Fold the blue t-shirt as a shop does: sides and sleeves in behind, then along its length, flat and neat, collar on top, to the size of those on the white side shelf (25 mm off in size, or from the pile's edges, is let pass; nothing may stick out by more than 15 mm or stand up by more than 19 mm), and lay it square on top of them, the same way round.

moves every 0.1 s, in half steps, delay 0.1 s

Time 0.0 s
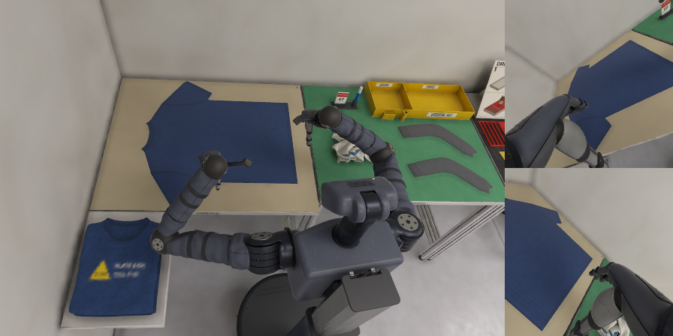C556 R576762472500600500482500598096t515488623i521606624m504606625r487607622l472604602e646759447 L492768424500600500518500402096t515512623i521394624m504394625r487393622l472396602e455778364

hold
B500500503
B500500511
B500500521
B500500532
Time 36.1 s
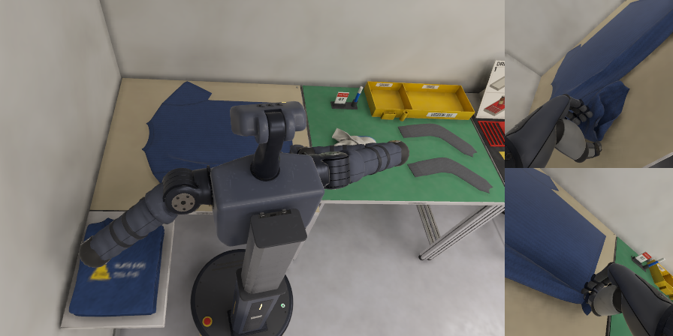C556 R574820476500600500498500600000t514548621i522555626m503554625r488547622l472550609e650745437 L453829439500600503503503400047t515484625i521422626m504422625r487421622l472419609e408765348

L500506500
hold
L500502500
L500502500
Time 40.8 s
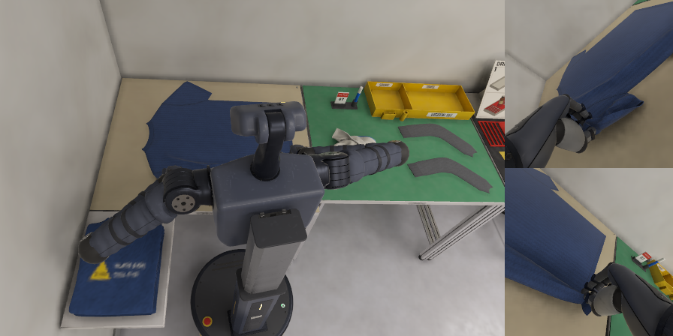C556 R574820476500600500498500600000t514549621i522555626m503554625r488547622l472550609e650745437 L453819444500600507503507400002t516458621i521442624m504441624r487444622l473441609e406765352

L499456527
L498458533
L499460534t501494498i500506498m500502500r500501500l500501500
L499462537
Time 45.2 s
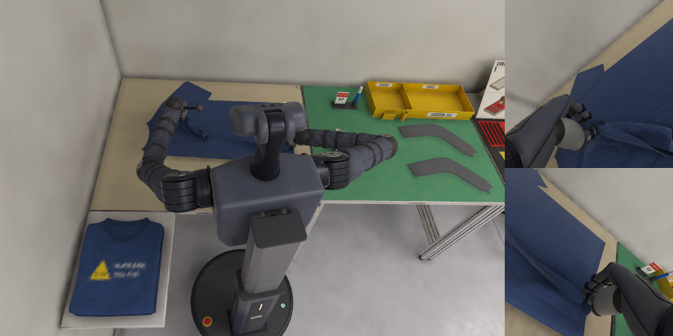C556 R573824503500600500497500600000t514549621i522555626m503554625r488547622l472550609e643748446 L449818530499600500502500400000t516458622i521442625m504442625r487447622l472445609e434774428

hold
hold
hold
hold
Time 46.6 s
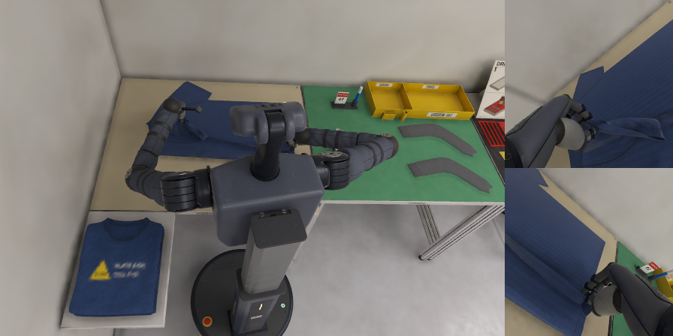C556 R573822501501600498498502600000t514549621i522555626m503554625r488547622l472550609e644746446 L450806517500600500503500400000t516458622i521442625m504442625r487447622l472445609e425774418

R499498496497500499500 L500486471
R500500500496500501500 L500500490
R499502503 L500510510
R501504504497500499500 L500524524
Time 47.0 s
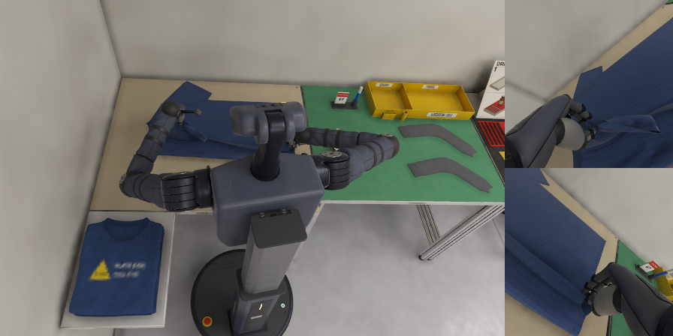C556 R573821500501600496498504600000t514549621i522555626m503554625r488547622l472550609e644746446 L450803510500600500503500400000t516458622i521442625m504442625r487447622l472445609e421775414

R500508507497500499500 L499534534
R500512507497500499500 L501542536497500499500
R500512507497500499500 L499544534493500500500
R500512507496500501500 L499546530492500498500
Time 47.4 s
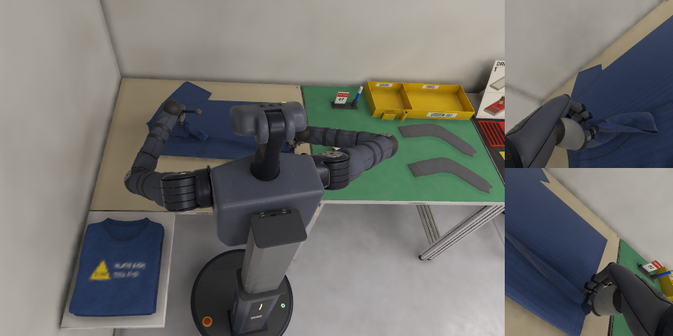C556 R573823501501600494498506600000t514549621i522555626m503554625r488547622l472550609e643747447 L450810517500600498502498400000t516458622i521442625m504442625r487447622l472445609e426775418

R501512504 L500546524493500500500
R499512503497500499500 L499542520491500501500
R499510503497500499500 L500538514493500500500
R499506503497500499500 L500532510494500499500
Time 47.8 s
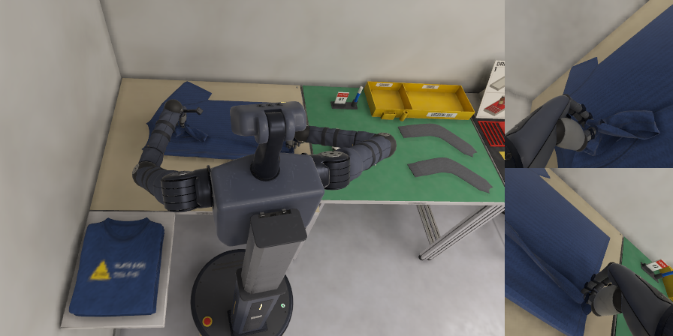C556 R573826502501600491498509600000t514549621i522555626m503554625r488547622l472550609e642748448 L450820522500600491502491400000t516458622i521442625m504442625r487447622l472445609e431774424

R500504500497500499500 L501524504496500501500
L501512502
L500504500
hold
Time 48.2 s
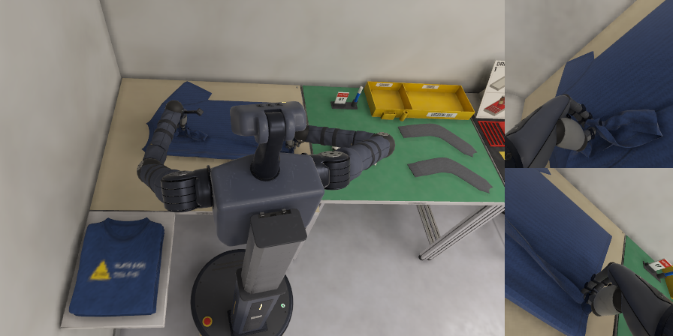C556 R573827502501599489498511599000t514549621i522555626m503554625r488547622l472550609e642748448 L450825524500599488502488401000t516458622i521442625m504443625r487447622l472445609e434774427

R500500500
hold
R500498500 L498490501
R501494497 L497468502
R501490494499500503500 L497444499
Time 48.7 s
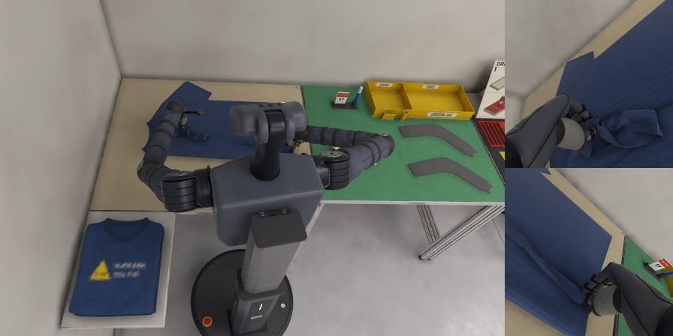C556 R573827502501599489498511599000t514549621i522555626m503554625r488547622l472550609e642748448 L450825524500599488502488401000t516458622i521442625m504443625r487447622l472445609e434774427

R500484493 L498430489
R499480488 L497422475
R500476483 L499420460
R501476480 L500426444
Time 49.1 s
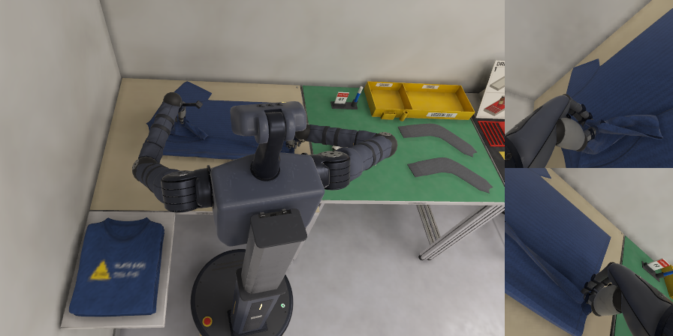C556 R573824501500599489497511599000t514549621i522555626m503554625r488547622l472550609e643746447 L449810522500599488502488401000t516458622i521442625m504443625r487447622l472445609e430771426

R500476478 L501432431
R500478476 L500442422e457494459
R501482473 L500454415e455494453
R500486471 L500464412
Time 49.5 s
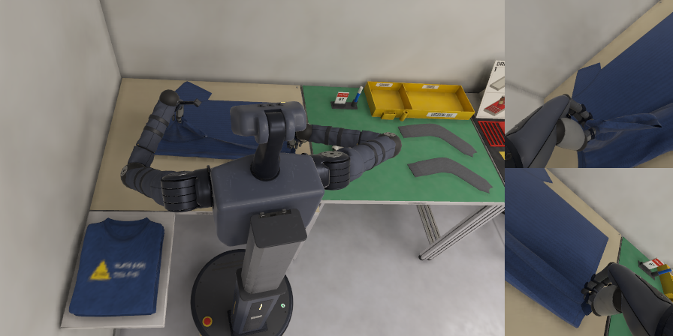C556 R574818496500599489498511599000t514549621i522555626m503554625r488547622l472550609e646744445 L449795507500599489502489401000t516458622i521442625m504443625r487447622l472445609e421771418

R501488470 L500476408
R501490470 L500488408
R501494473 L502500411
R500498476 L501508421
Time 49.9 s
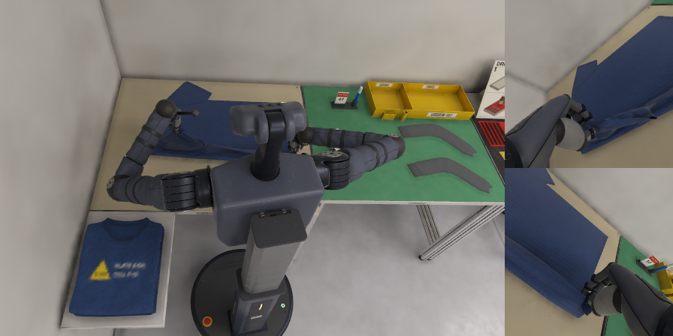C556 R573816489500599489497511599000t514549621i522555626m503554625r488547622l472550609e648743443 L449789487500599489502489401000t516458622i521442625m504443625r487447622l472445609e412771405

R501500480 L499512432
R501502484 L500514447
R500500490 L499514467
R499500498 L498512494
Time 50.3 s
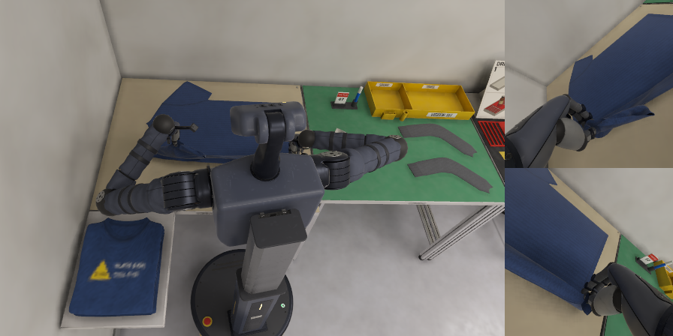C556 R574815485500599489497511599000t514549621i522555626m503554625r488547622l472550609e649742441 L449791472500599488502488401000t516458622i521442625m504443625r487447622l472445609e407771392

R500500510 L498506526
R501500519e495492511 L499502552
R500502524e494496512 L499502569
R499504527 L496504576
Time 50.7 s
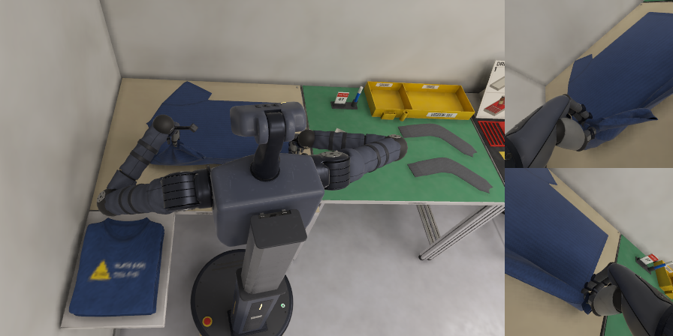C556 R574815486500599489498511599000t514549621i522555626m503554625r488547622l472550609e649742442 L449793476500599488502488401000t516458622i521442625m504443625r487447622l472445609e409771395

R500506524 L496508576
R499506527 L496514576
R499510527 L498522574
R500512524 L498530572
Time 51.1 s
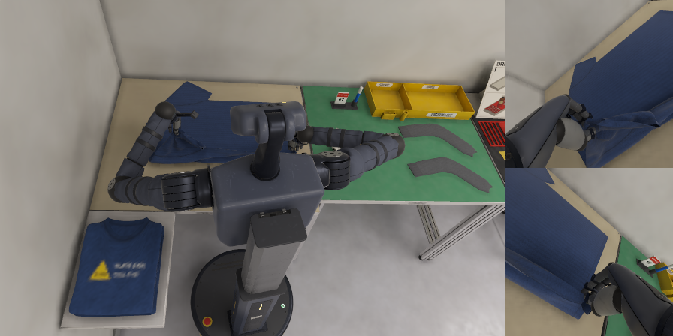C556 R573817492500599489497511599000t514549621i522555626m503554625r488547622l472550609e647743444 L448795493500599487502487401000t516458622i521442625m504443625r487447622l472445609e415772408

R501514523 L498536567
R500516522 L498540560
R500516517 L496544554
R500516514 L496546547
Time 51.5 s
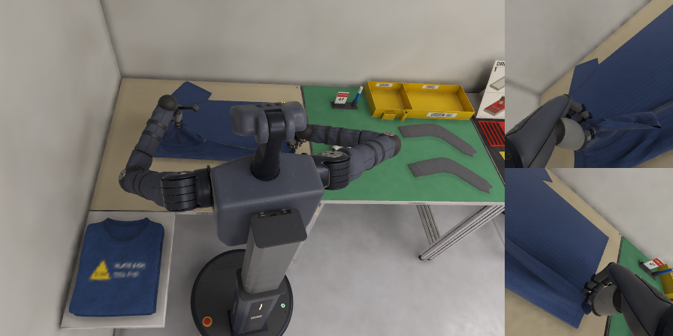C556 R573820498500599489497511599000t514549621i522555626m503554625r488547622l472550609e644745446 L448804510500599487502487401000t516458622i521442625m504443625r487447622l472445609e423772419

R499516513 L497546538
R500516510 L499544530
R500514507 L498540526
R499512506 L496534519
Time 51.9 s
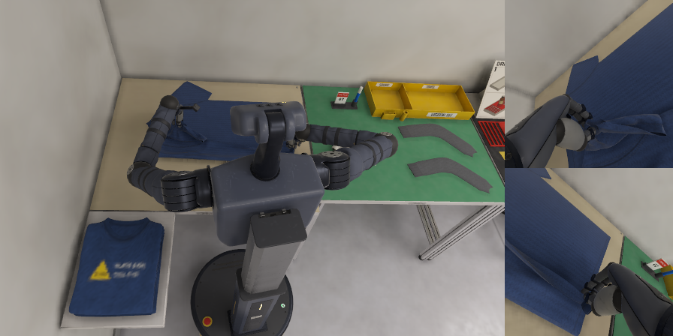C556 R573824501500599489497511599000t514549621i522555626m503554625r488547622l472550609e643746447 L447813517500599487502487401000t516458622i521442625m504443625r487447622l472445609e427773422

R499510506 L499528513
R501506504 L500520507
L499510503
R500500500
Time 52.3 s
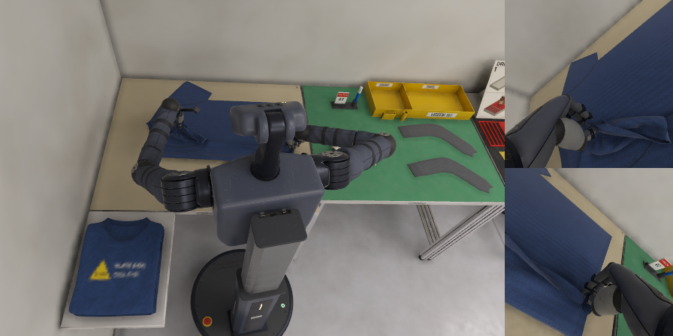C556 R573826502500599489497511599000t514549621i522555626m503554625r488547622l472550609e642747448 L447819521500599488502488401000t516458622i521442625m504443625r487447622l472445609e430774424

hold
hold
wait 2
R501502504494500499500 L501510504496498501500
R500506507492500498500 L501522509493498500500
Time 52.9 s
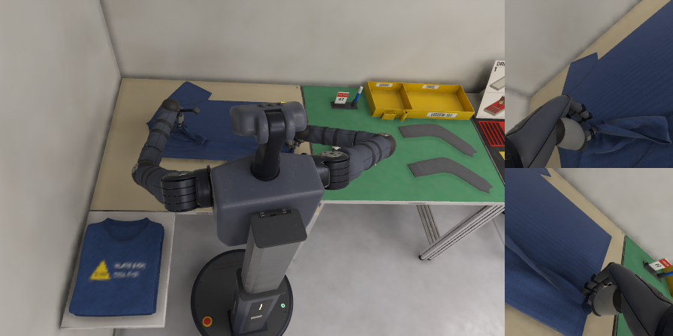C556 R573826502500599489497511599000t514549621i522555626m503554625r488547622l472550609e642747448 L447819521500599488502488401000t516458622i521442625m504443625r487447622l472445609e430774424

R500506510490502500500 L501526512492500498500
R500506510490500500500 L501524512492500498500
R500504510493500500500 L501520509493500500500
R500504507496500501500i497479490 L501516504496500501500i499507498
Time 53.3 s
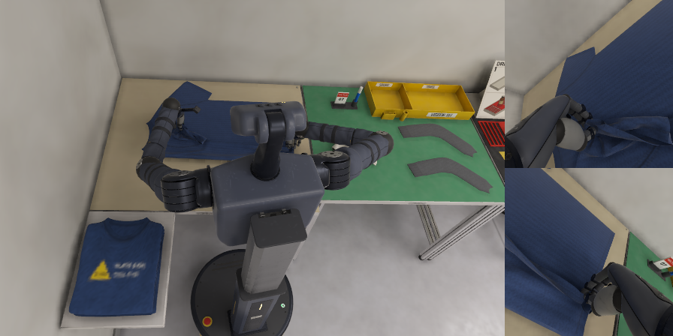C556 R573827503501598482498518598000t514549621i522555626m503554625r488547622l472550609e640748450 L447825523501598482503482402000t516458622i521442625m504443625r487447622l472445609e434772429

R501502504497500499500t503515492i498484493m501493496r499503500l500502500 L499508503t500495499i500505499m500502500r500499500l500499500
R501500504t501500500i498494497m501499499r499507500l500505500 L499504503t500505501i500499500m500497500r500494500l500494500
R499500506502500499500t500483503i498508499m501509499r500514500l500512500 L499502506t500511502i500495500m500494501r500490500l501492500
R500500507504500499500t500486504i498502499m501504500r500508500l500507500 L500500507503500501500i500496500m500496500r500493500l500493500
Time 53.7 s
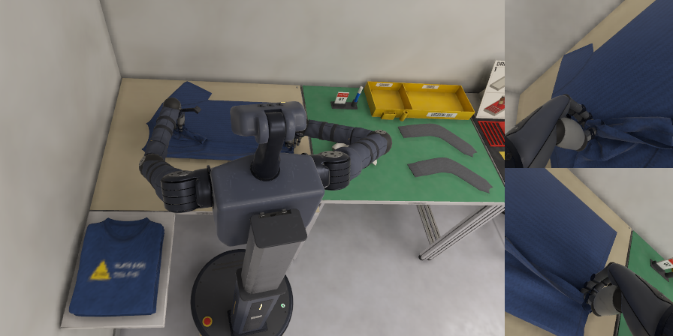C556 R573828505501598479498521598000t515548621i523556626m503554626r487550622l472552609e639748451 L447827524501598480503480402002t515459623i521442625m504442625r487445622l472443609e436772431

R500500507507500500500t501477504i498510499m501511500r500512500l500512500 L500498507507500500500t500514501i500489500m500490500r500491499l500488500
R499500506508500502500t500485501i499510500m500510500r500509500l500512500 L499500506507500500500i500492500r500492500
R499498503507500500500t500491500i500509500r500509500 L499500503507500500500t500506500m500494500r500493500
R501500502504500499500r500505500l501506500 L499498503506500501500
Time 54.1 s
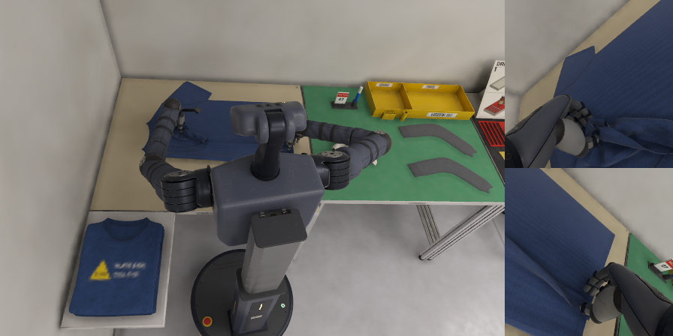C556 R573828507500599484498516599024t515527625i520565625m504566625r487564622l472566609e639749451 L447827525501599483503483401027t515474625i521432625m504432625r487434621l472430609e436772430

R500500500503500501500r500503500
R500500500l500501500 L500500500
hold
hold
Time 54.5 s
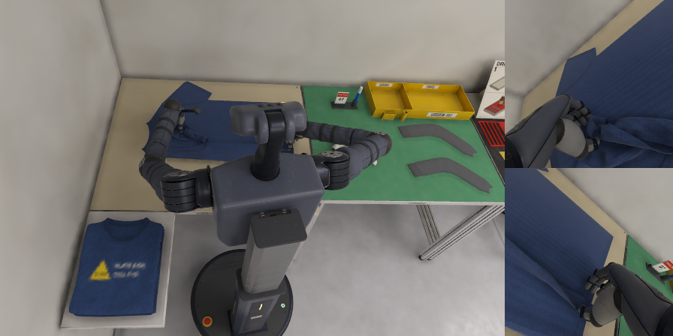C556 R573828507500599486498514599031t515524625i521569625m504569625r487570622l473572609e640749450 L447827526500599486503486401030t515476624i521431625m504430625r487430622l472428609e436772430

hold
hold
R500502500507500500500e502498499 L498502501509500499500
R500504500514500500500e505500494 L499504503517500500500
R501504502518500502500 L501506504519500499500
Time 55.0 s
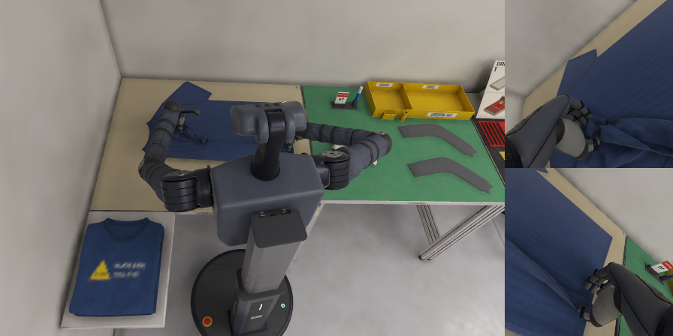C556 R573828507500599490498510599031t515524625i521569625m504569625r487570622l472572609e640749450 L447827526500600490503490401030t515476624i521431625m504430625r487430622l472428609e435773428

R501504504518500502500 L501506512519500499500
R499504513517500500500 L500506517517500500500
R499504516514500500500 L500504522514500500500
R500502517513500501500 L498502526513500501500
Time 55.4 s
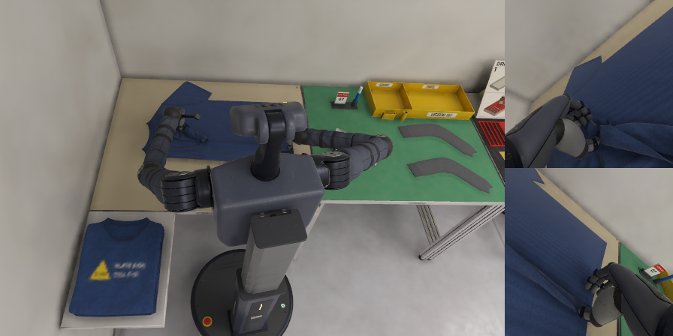C556 R573829509500600503498497600031t515524625i521569625m504570625r487570622l472572609e641750448 L447828530501600504503504400030t515476624i521431625m504430625r487430622l472428609e435776425

R499500520513500501500 L499500527513500501500
R500498522512500499500 L501500526513500501500
R500500522512500499500 L500500524510500500500
R499502523510500500500 L500500524510500500500
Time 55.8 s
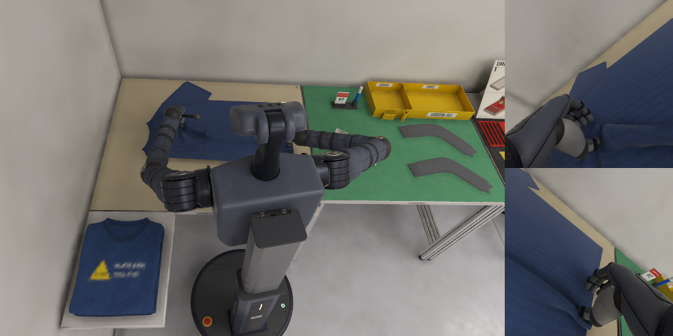C556 R573829514500599512498488599031t515524625i521569625m504570625r487570622l472572609e640752448 L447829536500599513503513401030t515476624i521431625m504430625r487430622l472428609e437776426

R499500523507500500500 L501500526510500500500
R499498523504500499500 L500498524
R499494520503500501500 L499498520
R499492516 L499500513
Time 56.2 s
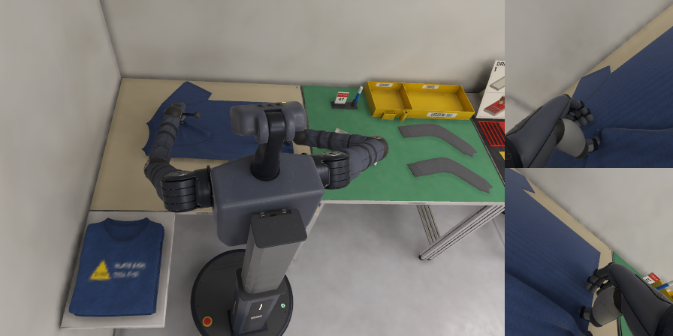C556 R573829520500599517498483599031t515524625i521569625m504570625r487570622l472572609e638754449 L447829541500598517502517402030t515476624i521431625m504430625r487430622l472428609e440775430

R501490512 L498498508
hold
R501496502
L500500500
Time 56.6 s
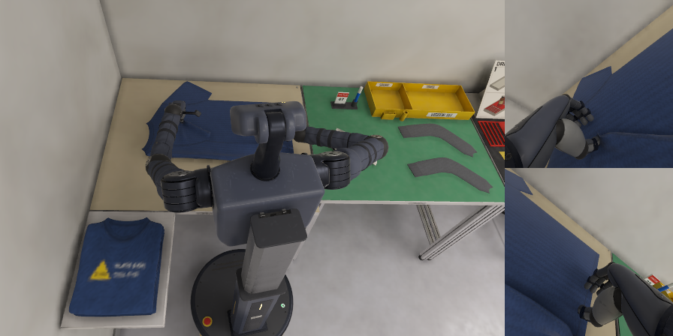C556 R573827522499599517498483598031t515524625i521569625m504570625r487570622l472572609e638753450 L446828543500598518503518402030t515476624i521431625m504430625r487430622l472428609e441773432

hold
hold
R504484495 L502500506
R508470487e517478496 L502500511
R514468471e525472487 L505500514
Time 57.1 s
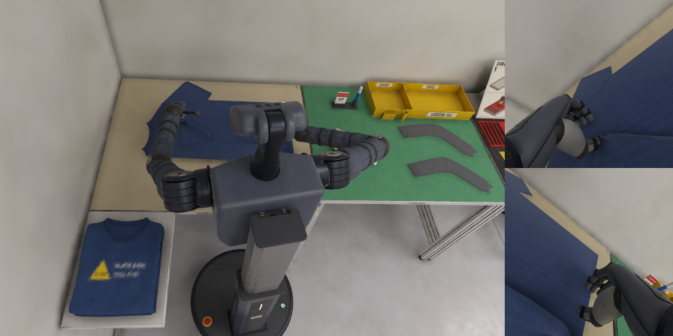C556 R574825521500598517498483598031t515524625i521569625m504570625r487570622l472572609e639752449 L447829544500598517503517402030t515476624i521431625m504430625r487430622l472428609e441773433

R520474455 L503500515
R521486446 L503498515
R519502443 L502496513
R512520450 L499496513
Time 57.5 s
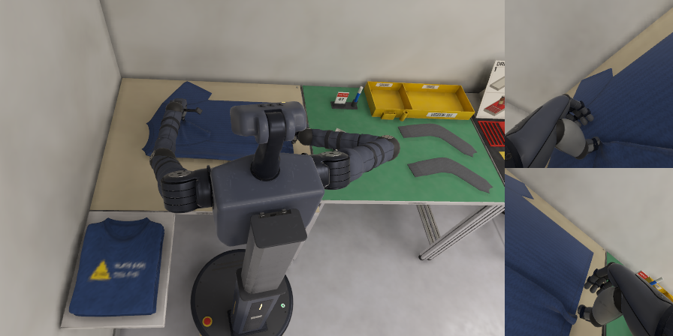C556 R578821511499598517498483598031t515524625i521569625m504570625r487570622l472572609e645747444 L447828547500598517503517402030t515476624i521431625m504430625r487430622l472428609e444770436

R505530465 L500490514
R502532482 L501486512
R501528494 L499480506
R501520504 L499474498
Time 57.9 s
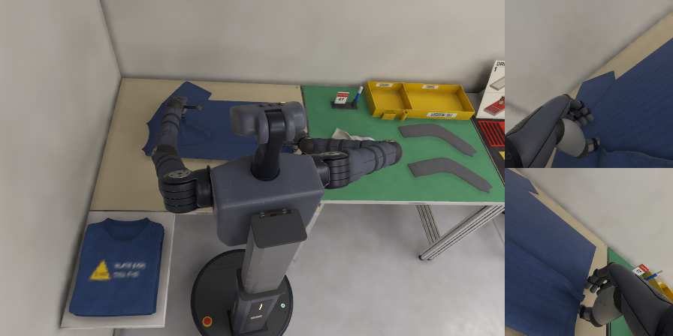C556 R579827505499598517498483598031t515524625i521569625m504570625r487570622l472572609e647748441 L447826550500598517503517402030t515476624i521431625m504430625r487430622l472428609e446767439

R501510512 L498470494
R498504518 L500468490
R498502526 L500468486
R499500527 L500474483
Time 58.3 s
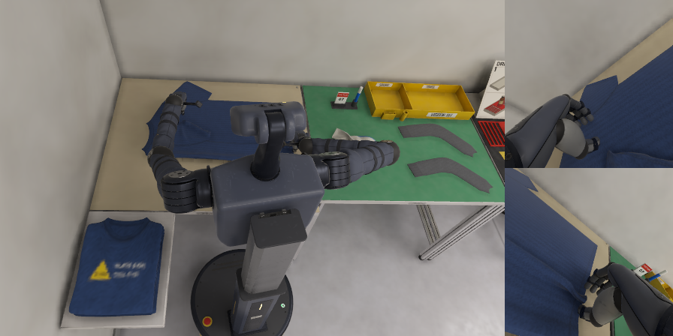C556 R579829508499599517498483598031t515524625i521569625m504570625r487570622l472572609e645750442 L447819548500598518503518402030t515476624i521431625m504430625r487430622l472428609e443768437

R500500529 L500478483
R499500530 L500484486e479502488
R499500530t500501499 L499490488
R498500528e489498515 L500494493
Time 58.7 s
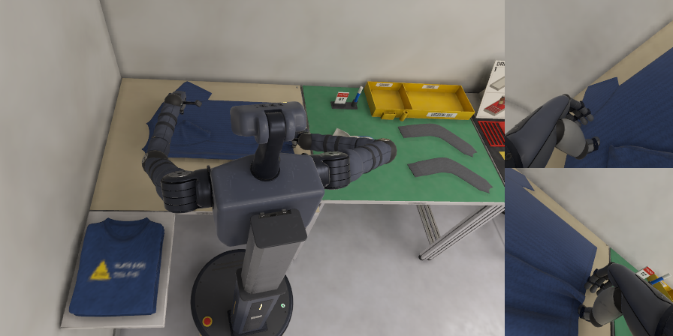C556 R579829514499599517498483599031t515524625i521569625m504570625r487570622l472572609e643751444 L447815545499598518503518402030t515476624i521431625m504430625r487430622l472428609e438770433

R497500527
R498498526
R500494524
R496486522
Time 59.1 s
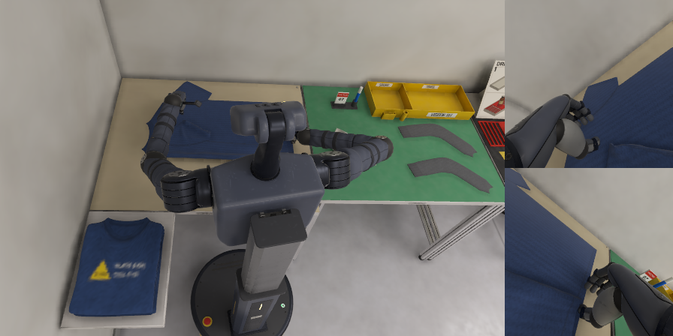C556 R578829521499599517498483599030t515525624i521569625m504570625r487570622l472572609e641751448 L447815544500598518503518402030t515476624i521431625m504430625r487430622l472428609e437770432

R494478519
R491466516
R492456513
R492448510
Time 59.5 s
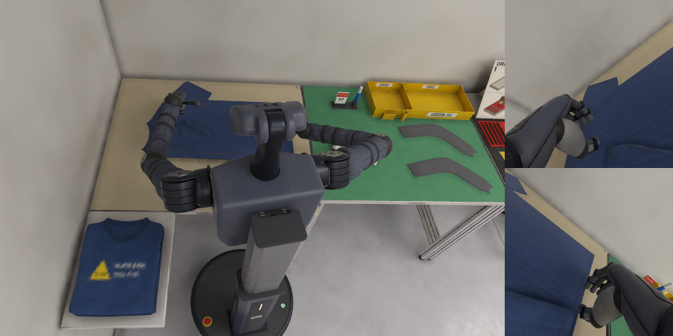C556 R577822525499599517498483598030t515525624i521569625m504570625r487570622l472572609e640749449 L447814544500598517503517402030t515476624i521431625m504430625r487430622l472428609e437770433

R492448506
R494466502
hold
hold
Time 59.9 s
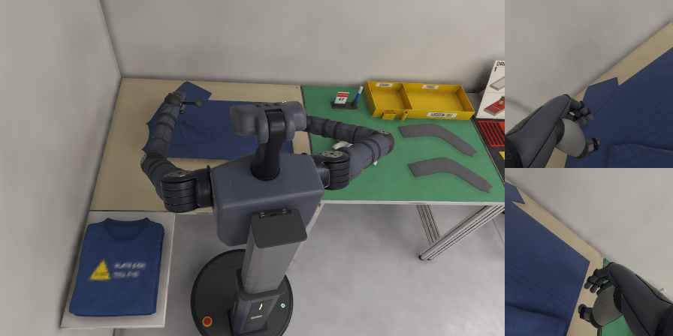C556 R575814525499599517498483598030t515525624i521569625m504570625r487570622l472572609e641746450 L447814544500598518503518402030t515476624i521431625m504430625r487430622l472428609e437770433

hold
R499500488499500498500
R498500472497500499500e507494495
R497500463494500499500e510492493
R496500459493500500500e508492494
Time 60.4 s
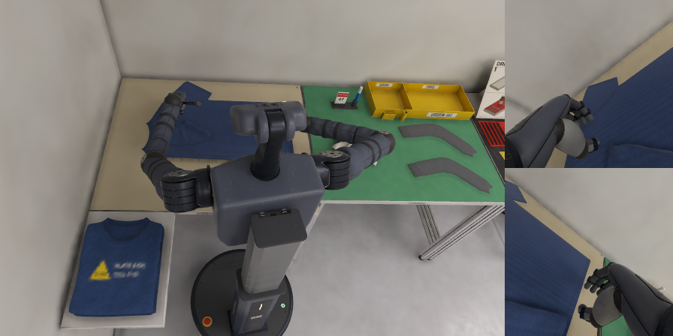C556 R575815522500599516498484599030t515525624i521569625m504570625r487570622l472572609e642746449 L447815544500598517503517402030t515476624i521431625m504430625r487430622l472428609e437770433

R495502455491500501500
R494502453490500500500
R495504450490500500500
R496504449490500500500
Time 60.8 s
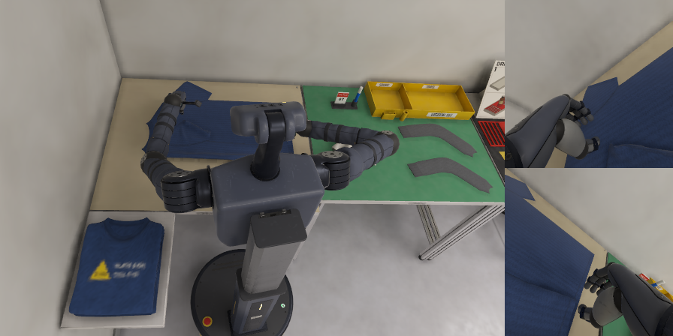C556 R574815513500599510498490599030t515525624i521569625m504570625r487570622l472572609e644744447 L447814544500598518503518402030t515476624i521431625m504430625r487430622l472428609e437770433

R495506447490500500500
R495508447490500500500
R494512446488500501500
R494518446487500499500
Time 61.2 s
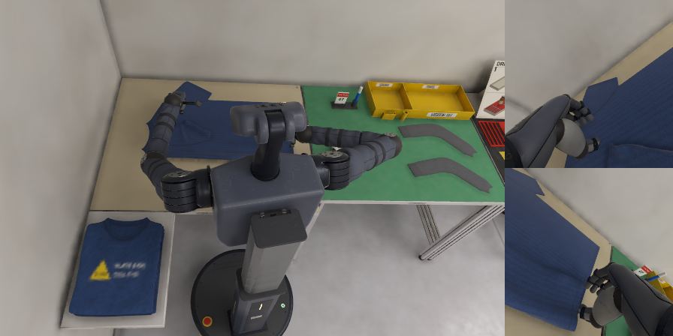C556 R573816499500600502498498600030t515525624i521569625m504570625r487570622l472572609e646744444 L447814544500598518503518402030t515476624i521431625m504430625r487430622l472428609e437770433

R497522453489500498500
R498526462490500500500
R499532477491500501500
R498538487493500500500
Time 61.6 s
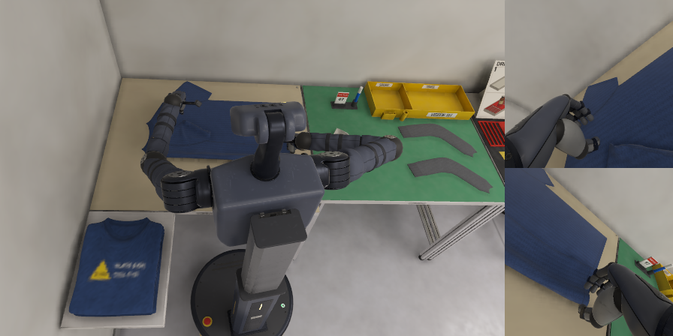C556 R573821490501600495498505600030t515525624i521569625m504570625r487570622l472572609e646746443 L447814544500598518503518402030t515476624i521431625m504430625r487430622l472428609e437770433

R500536493e492508506
R499528496
R502516499
hold
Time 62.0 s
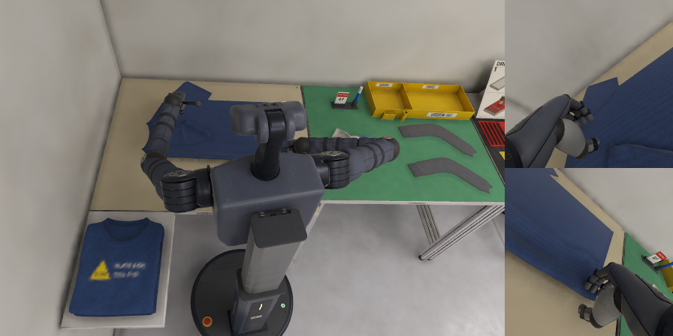C556 R573828488501600491498509600030t515525624i521569625m504569625r487570622l472572609e645748444 L447814544500598518503518402030t515476624i521431625m504430625r487430622l472428609e437770433

hold
hold
R500500500
R500504500
R499508498
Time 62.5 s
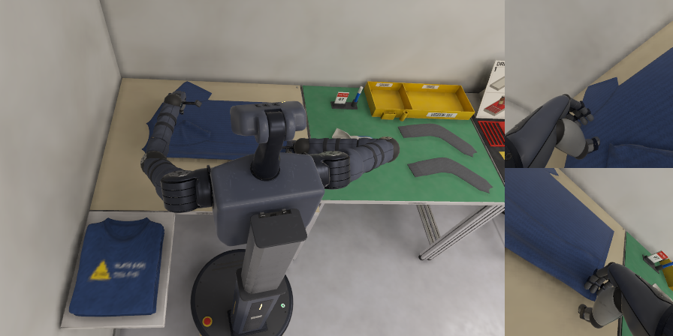C556 R573829488501600491498509600030t515525624i521569625m504569625r487570622l472572609e645748444 L447814544500598517503517402030t515476624i521431625m504430625r487430622l472428609e437770433

R499508498
R500508500
R501508497
R501508497t500500501m500500501
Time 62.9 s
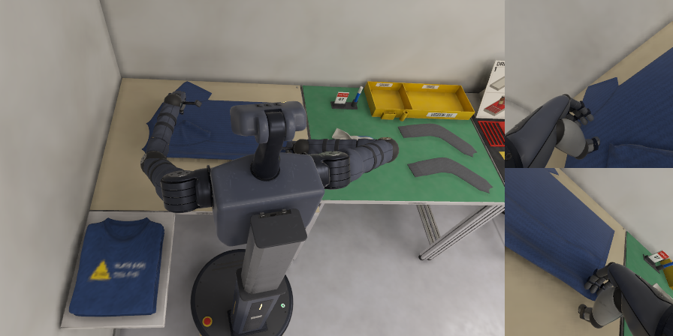C556 R573830488500600492498508600029t515525624i521569625m504569625r487570622l472572609e645749444 L447814544500598518503518402030t515476624i521431625m504430625r487430622l472428609e437770433

hold
hold
Ri500501501m500501501
hold
Rm500502501
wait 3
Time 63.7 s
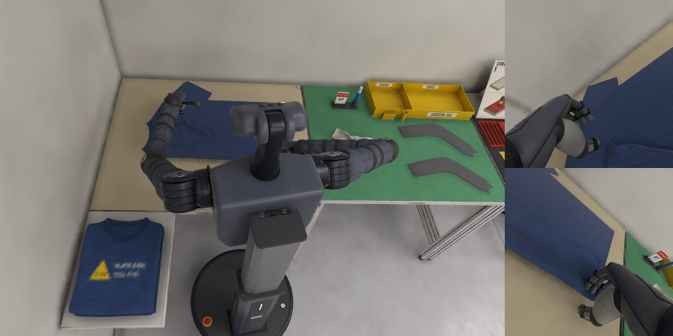C556 R573830488500600493498507600029t515525625i521569626m504569625r487570622l472572609e645749444 L447814544500598518503518402030t515476624i521431625m504430625r487430622l472428609e437770433

Ri501502501
hold
Ri501502500m500503500
hold
R501500497
R498488497i500502501m500502501
R499474498500498500500
R500464500m500499500
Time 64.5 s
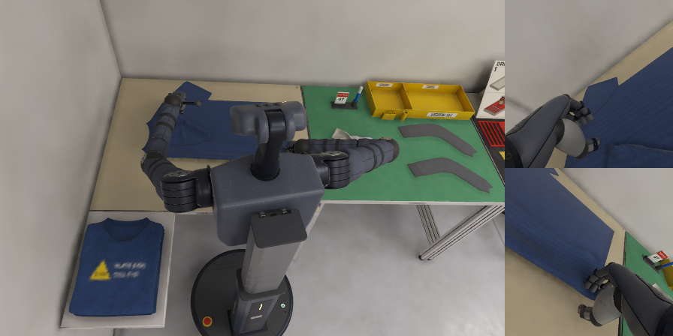C556 R573829487501600492498508600032t515525625i522571626m504571626r487570622l472572609e645749444 L447815544500598517503517402030t515476624i521431625m504430625r487430622l472428609e437770433

R498460504503500501500i500499500
R498462511506500501500i500498499
R500464522506500501500m500499500
R502466530506500501500
